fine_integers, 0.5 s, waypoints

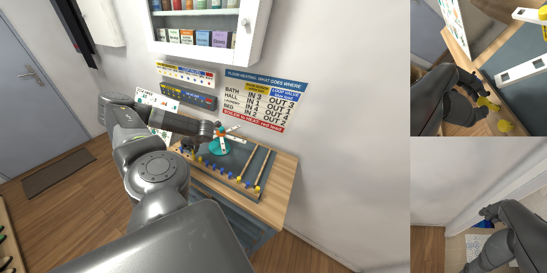R 540 -175 609, -1 0 -100, 100 0 -1, 96, tips 15 -12 123, 21 106 124, 4 106 125, -13 107 122, -28 104 102. L 183 559 112, 0 0 -100, 33 -94 0, 12, tips 15 -33 125, 24 -60 126, 6 -60 125, -10 -41 65, -21 -39 59. Base. Head 65 40. Camera 27 79 637, 32 69 -65, 90 -43 0
54021,-17507,60925,-22159,-22207,66,9600,1496,-1195,12309,2111,10563,12424,395,10617,12531,-1254,10667,12163,-2815,10435,10223,18330,55881,11220,30916,5329,-27,1166,1451,-3323,12476,2398,-6000,12593,637,-5979,12533,-966,-4058,6527,-2104,-3873,5909,0,0,0,11305,7064

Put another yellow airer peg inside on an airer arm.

53924,-17580,60959,-22161,-22207,57,9600,1493,-1193,12310,2112,10562,12425,394,10616,12531,-1256,10666,12164,-2816,10434,10224,21006,56664,21674,31219,-2902,-22,0,1686,-4891,11947,2256,-4913,12211,619,-5431,12267,-959,-4053,5965,-2029,-3937,5422,-1,10,1,11300,7065
